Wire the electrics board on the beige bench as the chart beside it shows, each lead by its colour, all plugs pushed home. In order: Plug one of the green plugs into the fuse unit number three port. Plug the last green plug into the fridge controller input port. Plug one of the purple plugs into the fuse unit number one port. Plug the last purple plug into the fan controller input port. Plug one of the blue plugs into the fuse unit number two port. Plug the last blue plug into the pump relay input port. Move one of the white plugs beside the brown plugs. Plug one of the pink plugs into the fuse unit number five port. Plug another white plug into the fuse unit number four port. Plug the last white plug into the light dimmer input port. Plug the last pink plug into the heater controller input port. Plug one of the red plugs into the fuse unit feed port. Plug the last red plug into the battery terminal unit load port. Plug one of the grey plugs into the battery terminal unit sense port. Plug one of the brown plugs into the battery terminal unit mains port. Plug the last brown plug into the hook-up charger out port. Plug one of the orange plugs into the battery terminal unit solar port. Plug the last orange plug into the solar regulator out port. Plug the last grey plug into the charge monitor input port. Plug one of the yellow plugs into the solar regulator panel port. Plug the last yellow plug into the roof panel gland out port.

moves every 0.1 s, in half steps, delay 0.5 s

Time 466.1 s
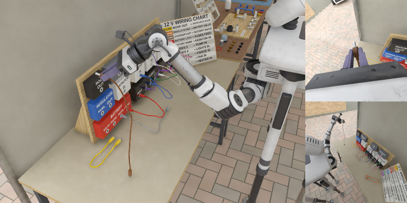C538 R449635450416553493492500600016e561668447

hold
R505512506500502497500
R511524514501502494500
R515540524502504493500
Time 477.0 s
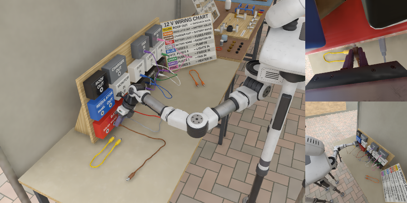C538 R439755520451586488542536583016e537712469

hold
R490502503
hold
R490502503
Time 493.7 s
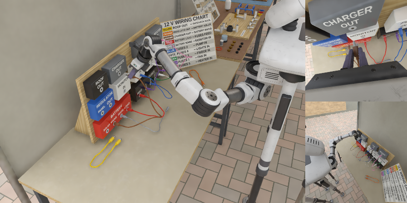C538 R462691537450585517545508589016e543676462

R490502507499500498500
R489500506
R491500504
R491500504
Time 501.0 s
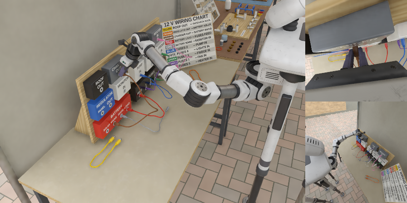C538 R450691544453587516546508589015e535674475

R505500496499500498500
R503500498
hold
hold
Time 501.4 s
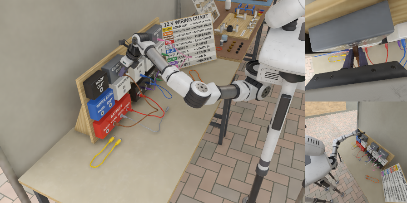C538 R450691544452586516545509589015e536674474

hold
R502500499
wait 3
R502500496499500498514
R502500496499500498513
hold
hold
R506494501
R518480497
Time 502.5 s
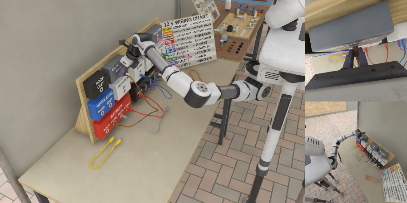C538 R450691544452586516545509589015e536674474

R536464491
R556454488
R569454488500500497504
R576458488502498496500
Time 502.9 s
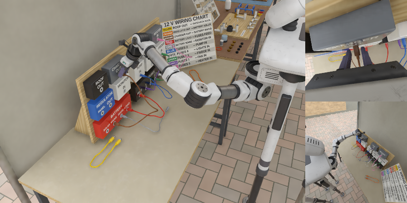C538 R450691543453587516546509589028e536674473

R581468494501494494500
R585484506500486493497
R586500521500476493500
R584514532501472492500
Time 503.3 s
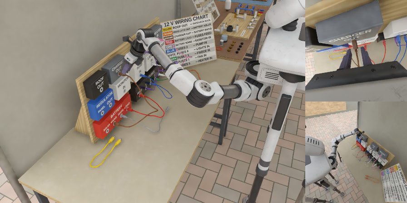C538 R457684542452586516545509589028e539671470

R582522536500470490500
R582524539500468490500
R584522539501468492500
R586520538501470492500
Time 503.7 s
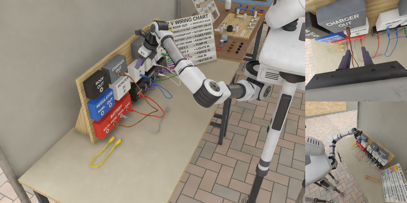C538 R475678541454588514541507591032e545666464

R586518535503470490500
R584520535503468490500
R581524534503468490500
R581526534504470492500
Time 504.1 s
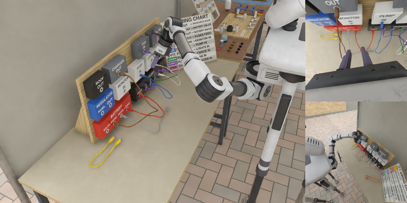C538 R493681548457590504520505598030e547660466

R582526536504470492500e483492538
R582524539505468494500e469504548
R574528545504466495500
R560536547502466496500e474494565
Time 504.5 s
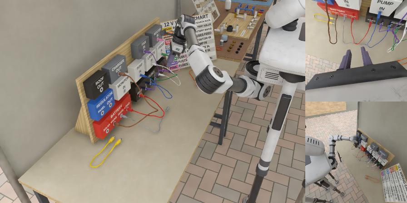C538 R511686555463593496497503600030e547654471

R549540548502466499500e467506572
R541540552500466500500e463516578
R540540553498466501500e468516581
R541540552500466500500
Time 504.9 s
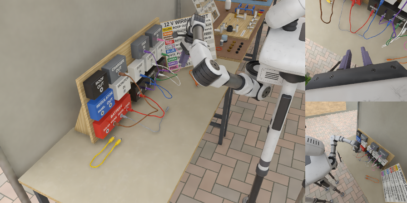C538 R529691563469595491474501596030e544651480

R543540550501466502500e485502576
R543540550501466502500e480520583
R542542553500466500500
R541542554500466500500
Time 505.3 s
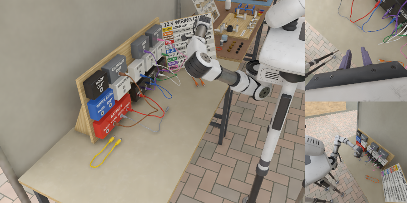C538 R540699574473595483450501587030e537651495

R542540553498466501500
R544540549498466501500
R544540552500466500500e498526574
R541540552500466500500e490550573
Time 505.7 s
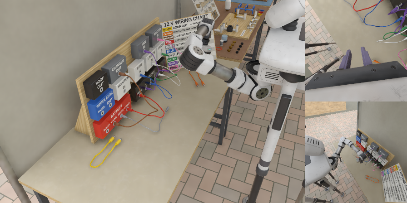C538 R550708585477595477430500571030e533653513

R537546552498466501500
R528552551498468501500
R520558553497468502500
R510566553494466502500
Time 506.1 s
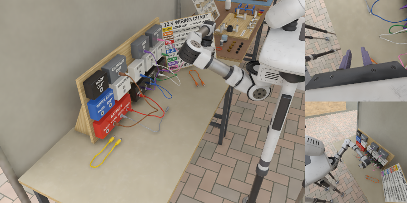C538 R559717596484594470414501550030e534654530

R504572555493466500500e516538561
R501574554493468500500
R502572553493468500500
R504572552494468499500
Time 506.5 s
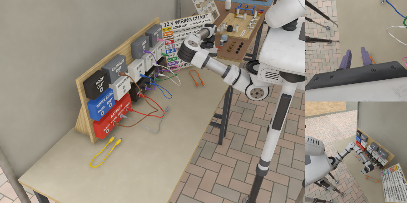C538 R567727607491593465404501527030e534663546

R505566546494470499500
R502550536496476501500
R500530523498486501500
R500512510500494500500
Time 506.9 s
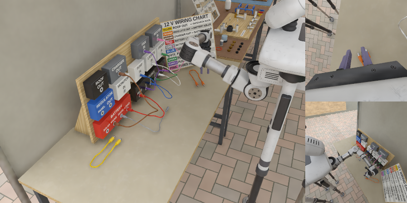C538 R569742619500591459400501502030e538671560

hold
hold
hold
R500504500500502500500
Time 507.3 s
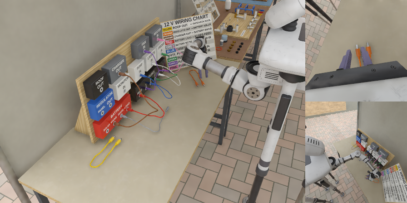C538 R569756629509589455402500480030e541682570

R497508500
R499510498500504500500
R499510498
R499510498499504498500
R497508500497504500500
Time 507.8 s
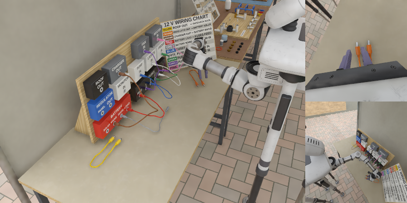C538 R570757630511589455403500477030e542683571

R499508498
R499510498498502501500
R499512498500504500500
R500512500500504500500
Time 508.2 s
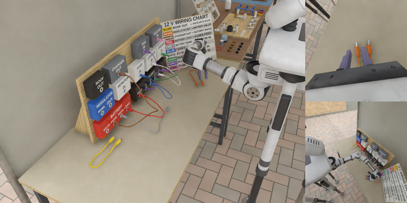C538 R569759630510589455402500479030e542684571

R500510500
R500510500
R500510500
R500510500
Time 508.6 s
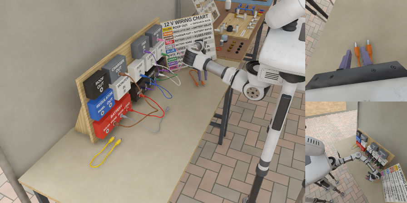C538 R569761629509588453402500481030e542686572

R500510500
R500508500
R500506500
R500504500
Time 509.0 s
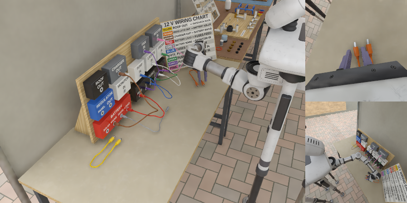C538 R569764629508588453401500483030e542687573

hold
R500502500
hold
R500502500
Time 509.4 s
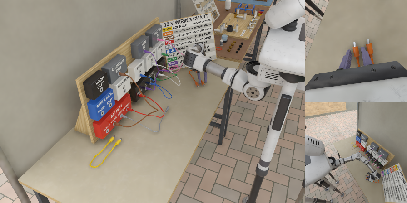C538 R569766629508588453401500483030e543688573

R500502500
R500504500
hold
hold
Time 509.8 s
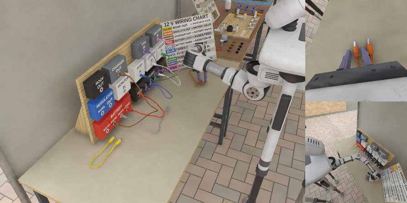C538 R569766629508588453401500483030e543688573

R500502500
hold
R500502500
R500502500
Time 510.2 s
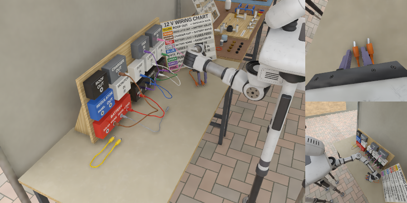C538 R569767629508588453401500483030e543689573

hold
R500502500
R500502500
R500504500
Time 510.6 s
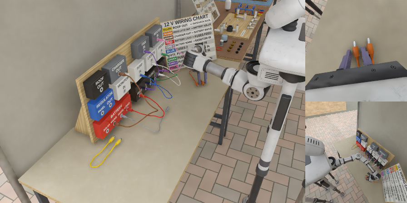C538 R569767629508588453401500483030e543689573

hold
R500500500
hold
hold
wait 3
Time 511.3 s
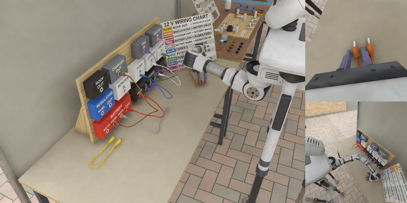C538 R569768629508588453401500483030e543689573

R500500500500500500470
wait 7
R500484497500504500500
R502466496500508500500
R505446494503512500500
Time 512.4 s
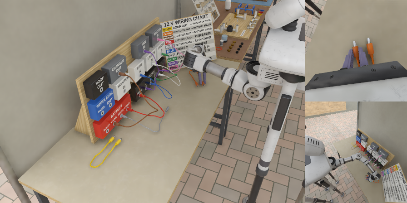C538 R569768629508588453401500483016e543689573

R508432491503516500500
R509430488502522499500
R506436488502526499500
R504444489500530500500
R504450489500534500500
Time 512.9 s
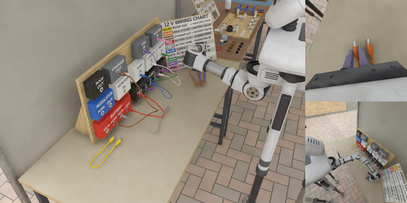C538 R569764629507588453401500486016e542687573

R504454489500534500500
R503456490500534500500
R503456490500534500500
R503456490500534500500
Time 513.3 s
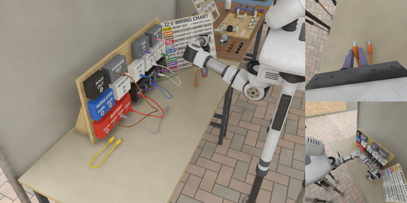C538 R571749626498589455400500504016e542676569

R503456490502534499500
R504456492502534499500
R503456490500532500500
R502456489500532500500
